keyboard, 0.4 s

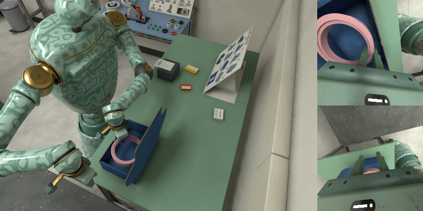R -265 754 254, 1 100 0, -90 1 43, 36. L -178 851 481, -1 100 1, -51 -1 86, 15. Base. Camera 1726, 0 78 62, 100 1 0

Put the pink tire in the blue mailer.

L> d2 f55 s1 x6
